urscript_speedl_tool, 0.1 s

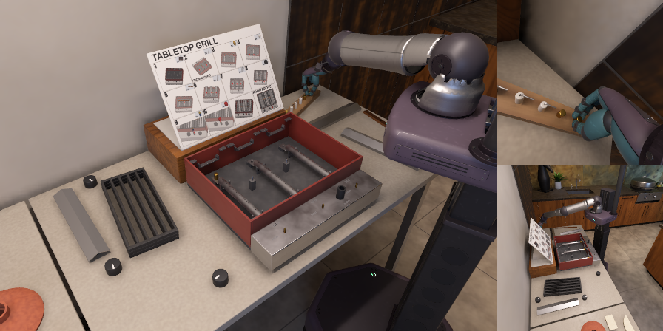R 262 793 1458, -1 100 0, -71 0 71, 3, tips 16 36 124, 24 51 125, 6 57 126, -10 40 60, -21 40 54. Base. Camera 833, 0 64 77, 100 -1 0

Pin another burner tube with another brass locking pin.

speedl(in_tool([0.000, 0.002, -0.009, 0.00, 0.00, 0.00]), a=5)
rq_move(255)
set_thumb([0.000, 0.000, 0.000])
set_index([0.000, 0.000, 0.000])
set_middle([0.000, 0.000, 0.000])
set_ring([0.000, 0.000, 0.000])
set_little([0.000, 0.000, 0.000])
set_base([0.000, 0.000, 0.00])
